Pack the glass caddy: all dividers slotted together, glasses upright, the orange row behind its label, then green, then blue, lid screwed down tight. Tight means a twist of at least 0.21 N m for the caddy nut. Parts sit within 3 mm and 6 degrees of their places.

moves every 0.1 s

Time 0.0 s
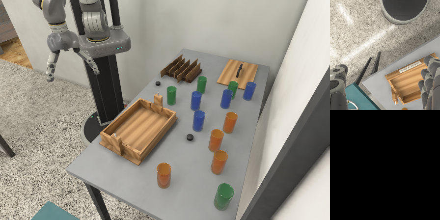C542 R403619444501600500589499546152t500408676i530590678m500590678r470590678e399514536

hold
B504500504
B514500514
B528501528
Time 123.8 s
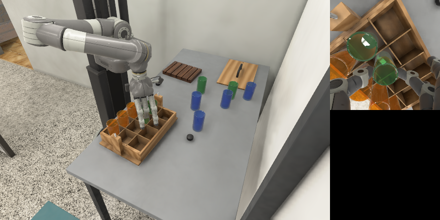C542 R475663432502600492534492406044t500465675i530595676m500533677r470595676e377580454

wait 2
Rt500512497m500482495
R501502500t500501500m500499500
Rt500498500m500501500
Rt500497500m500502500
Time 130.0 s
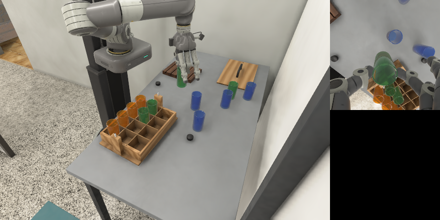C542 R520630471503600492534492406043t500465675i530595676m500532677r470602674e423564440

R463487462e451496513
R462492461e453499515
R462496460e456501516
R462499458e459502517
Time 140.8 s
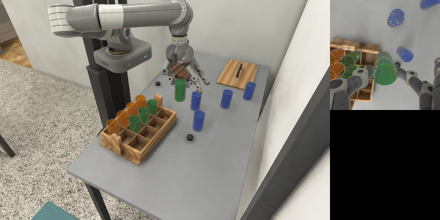C542 R514629439508600496592491462043t500465675i530608670m500532677r470595676e412567441

R458497471500490501500e462498514
R457496473500490501500e463498516
R455495473500490501500e464498518
R455497471500490501500e467498518
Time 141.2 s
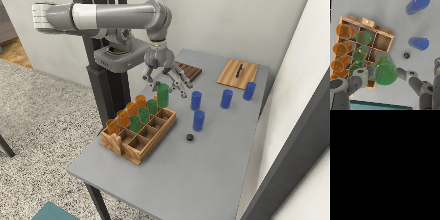C542 R495627426508600498597491477043t500465675i530608670m500532677r470595676e395567448

R455498470500490501500e470498519
R455497469500490501500e474497519
R456495470500489501500e478496518
R456494470499489501500e481495517
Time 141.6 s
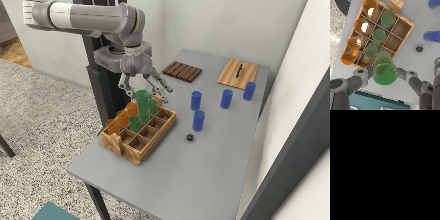C542 R475626413508600500599492494043t500465675i530608670m500532677r470595676e383566456

R457497471499490501500e483497516
R459503475500490501500e485499514
R469518482500489501500e487507508
R480533489499488501500e489516501
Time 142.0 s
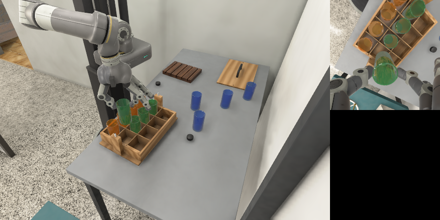C542 R459631403508600501599492510043t500465675i530608670m500532677r470595676e376567462

R490541495499489501500
R496542499500491500500
R499533500500495500500
R500522499e497514496
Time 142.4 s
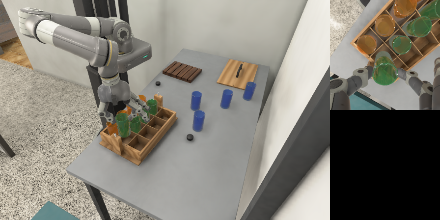C542 R457647402508600502597492521043t500465675i530608670m500532677r470595676e373575460

R501511499
hold
hold
hold
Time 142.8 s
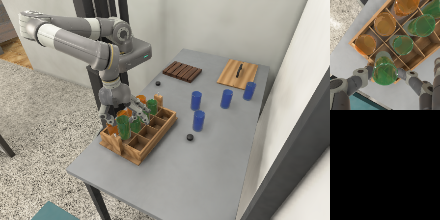C542 R457649402508600502597492521043t500465675i530608670m500532677r470595676e373578459

hold
R500512501
R501524501
R501527501
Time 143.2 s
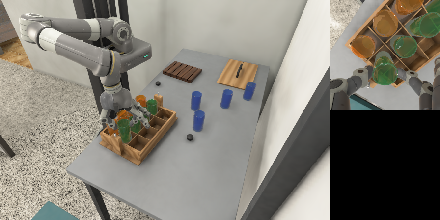C542 R457656402508600502597492521043t500465675i530608670m500532677r470595676e372580459

R501523501e497515497
R501517502
R500511500
R500505500
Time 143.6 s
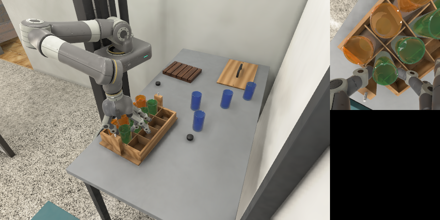C542 R458663402508600502597492521043t500465675i530608670m500532677r470595676e372585457

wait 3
R500501500t500511497m500482495
Rt500499500m500499500
Rt500498500m500501500
Rt500498500m500502500
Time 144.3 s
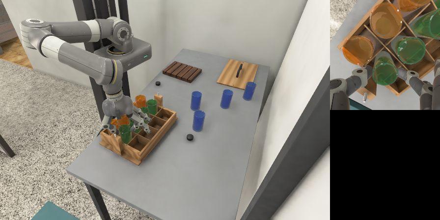C542 R458663403508600502597492521048t500463675i530608670m500534678r470595676e372585457

Rt500497500m500503500
Rt500492500i500505497m500508500r500509496
Rt500491500i500509494m500509500r500519490
Rt500494500i500507495m500506500r500519489
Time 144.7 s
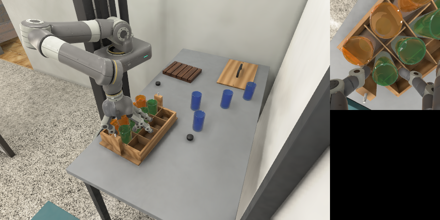C542 R458663403508600502597492521062t500456675i530613667m500542678r470608670e372585457

Ri500506495r500515490
R501490500i500508493r500510492
R502475500500499500500i500508493r500509492
R510467504500498500500i500510491r500505496e506484500
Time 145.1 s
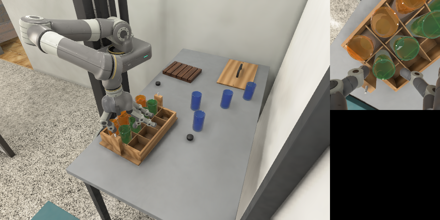C542 R458656403508600501597492522064t500455675i530619662m500543678r470619662e372582458

R522469510500498500500i500507494r500503497e511486495
R534479516500497500500r500505496e516490490
R541489521500497500500i500504496e521495485
R544496525500497500500i500502498r500503497e524499482
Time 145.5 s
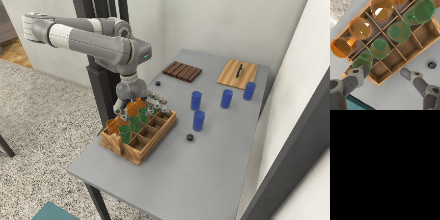C542 R474648411507600502596492526064t500455675i530623658m500543678r470624658e379577454

R546498526500497500500e526500481
R547498526500497500500i500503497e529501480
R547498527e531501481
R548498527500498499500e534502481
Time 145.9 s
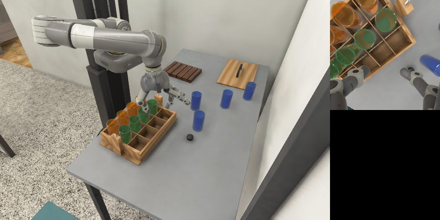C542 R494647422507600502595493529064t500455675i530623659m500543678r470624657e392577445

R549498528500497499500e539502481
R549499526501497499500e541501483
R548501525501497499500e542502485
R547500525500497499500e543502487
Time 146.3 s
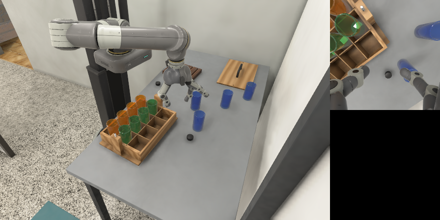C542 R516647434507600502594493534064t500455675i530623659m500543678r470625657e410577438

R546499527500497499500e544502489
R547497528500497499500e546501492
R548497527500497499500e549500495
R548497526500497499500e549499498
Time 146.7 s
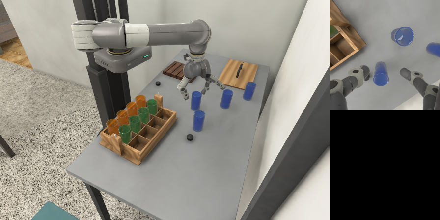C542 R537646446507600503592493538064t500455675i530623659m500543678r470625657e432577434

R547498527500497499500e548501500
R546499526500498499500e548504502
R547501525500497499500e549504505
R547505525500497499500e548505508
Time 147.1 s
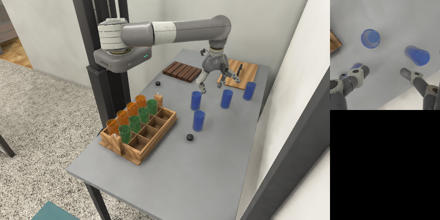C542 R558646457507600503591493541064t500455675i530623659m500543678r470625657e454577435

R545509526500497499500e547507510
R543513525500497499500e544510511
R540515522500497499500e541512512
R533517518e533512511
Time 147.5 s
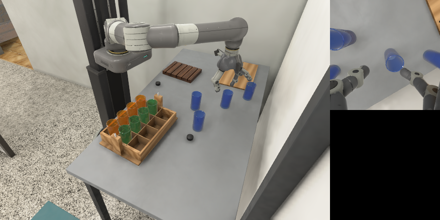C542 R576652468506600504589493545064t500455675i530623659m500543678r470625657e475581441

R524516513500499499500e522511508
R512510507e510508503
R503503502
R500500500
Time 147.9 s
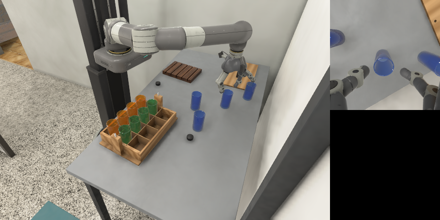C542 R581656471506600504589493546064t500455675i530623659m500543678r470625657e482584443

hold
hold
R499507499
R499516498
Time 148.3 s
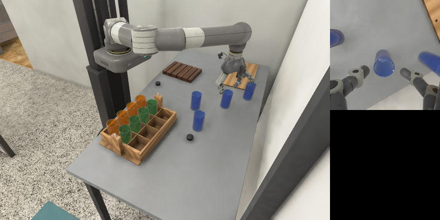C542 R581658471507600504589492546064t500455675i530623659m500543678r470625657e481585443

R500519498
R501517499t500501501i500502498m500499501
R500511499t500510501m500490501e500509498
R500505499t500512500m500488500
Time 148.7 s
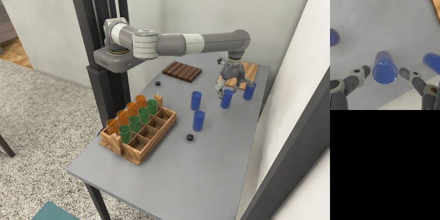C542 R581664470507600504589492546055t500459676i530622660m500538679r470625657e482589442

R500502499t500511500m500489500
R500501500t500504499i500502498m500493498r500499502
Rt500510497i500499501m500481494r500495504
Rt500519494i500496503m500468488r500493506
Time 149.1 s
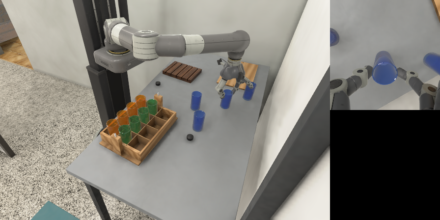C542 R581665470507600504589492546045t500464676i530620661m500532677r470622659e482589442

Rt500523493i500493506m500466487r500492506
Rt500525492i500492506m500464486r500492506
Ri500492506m500465487r500492506
R496492497t500524493i500492505r500492505
